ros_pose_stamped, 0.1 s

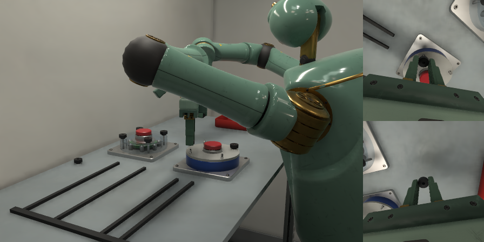R 525 -167 918, 0 0 -100, 0 -100 0, 22. L 439 98 905, 0 0 -100, 35 -94 0, 23. Base. Camera 5 981 1195, 45 -86 -24, -89 -46 0
right_pose: {position: {x: 0.5247, y: -0.1673, z: 0.9176}, orientation: {x: -1.000, y: 0.001, z: -0.001, w: 0.000}}
right_gripper: {position: 0.0224}
left_pose: {position: {x: 0.4390, y: 0.0977, z: 0.9051}, orientation: {x: -0.984, y: -0.176, z: -0.001, w: 0.000}}
left_gripper: {position: 0.0230}
base: {forward: 0.0000, left: 0.0000, turn_left: 0.000}

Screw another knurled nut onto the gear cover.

right_pose: {position: {x: 0.5249, y: -0.1671, z: 0.9177}, orientation: {x: -1.000, y: 0.001, z: -0.001, w: 0.000}}
right_gripper: {position: 0.0000}
left_pose: {position: {x: 0.4390, y: 0.0972, z: 0.9001}, orientation: {x: -0.984, y: -0.175, z: 0.000, w: -0.001}}
left_gripper: {position: 0.0003}
base: {forward: -0.0001, left: 0.0000, turn_left: 0.000}
